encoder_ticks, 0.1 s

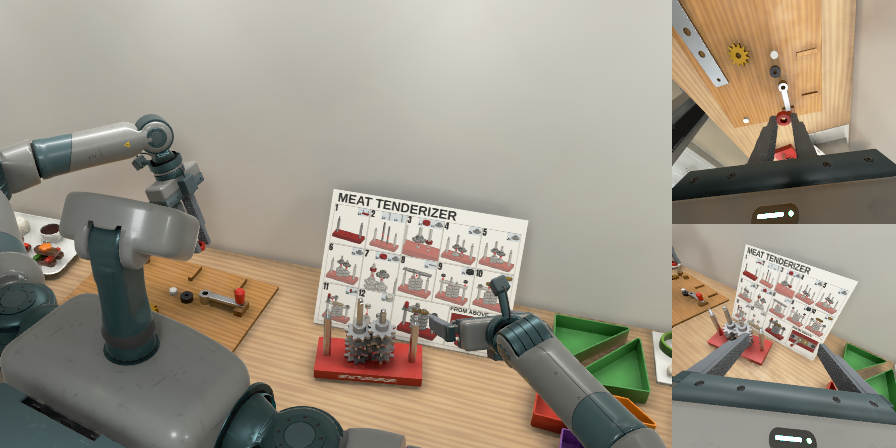R joints 96 77 -99 128 -111 32 -156, 608 -272 228, 65 53 -55, 63 -78 0, 128. L joints 93 62 -89 100 -73 81 -49, 595 338 177, 3 -33 -94, 100 7 0, 25. Torso joints 729. Base. Camera -460 -565 1169, 73 39 -57, 49 -87 2
3138,2921,922,3503,786,2407,269,128,3110,2756,1039,3182,1214,2966,1490,25,729,0,0,2048

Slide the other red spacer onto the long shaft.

3138,2921,922,3503,786,2407,268,128,3123,2688,1056,3197,1236,2986,1483,0,729,0,0,2048
